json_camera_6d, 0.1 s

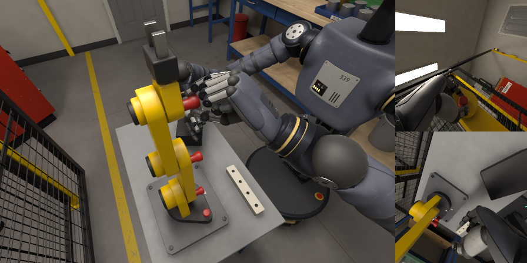R -4 7 657, 35 81 -47, -6 52 85, 25, tips 15 19 124, 15 75 125, 6 44 74, -10 40 66, -22 39 59. L -5 -50 325, -90 5 44, 23 90 37, 10, tips 16 -29 124, 16 -63 126, 6 -45 63, -11 -43 56, -22 -42 51. Camera 726, -4 -63 -77
{"right": {"position": [-0.004, 0.007, 0.657], "rotation": [-0.933, 0.272, -0.236, -0.065, 0.518, 0.853], "gripper": 0.025, "thumb": [0.015, 0.019, 0.124], "index": [0.015, 0.075, 0.125], "middle": [0.006, 0.044, 0.074], "ring": [-0.010, 0.040, 0.066], "little": [-0.022, 0.039, 0.059]}, "left": {"position": [-0.005, -0.050, 0.325], "rotation": [0.379, -0.431, 0.819, 0.228, 0.901, 0.369], "gripper": 0.010, "thumb": [0.016, -0.029, 0.124], "index": [0.016, -0.063, 0.126], "middle": [0.006, -0.045, 0.063], "ring": [-0.011, -0.043, 0.056], "little": [-0.022, -0.042, 0.051]}}

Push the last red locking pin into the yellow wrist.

{"right": {"position": [-0.005, 0.008, 0.657], "rotation": [-0.933, 0.272, -0.235, -0.064, 0.518, 0.853], "gripper": 0.026, "thumb": [0.015, 0.019, 0.124], "index": [0.015, 0.074, 0.125], "middle": [0.007, 0.044, 0.073], "ring": [-0.010, 0.040, 0.066], "little": [-0.021, 0.039, 0.059]}, "left": {"position": [-0.006, -0.049, 0.324], "rotation": [0.377, -0.432, 0.819, 0.229, 0.901, 0.369], "gripper": 0.012, "thumb": [0.016, -0.026, 0.124], "index": [0.015, -0.065, 0.126], "middle": [0.006, -0.045, 0.062], "ring": [-0.011, -0.043, 0.055], "little": [-0.022, -0.042, 0.051]}}
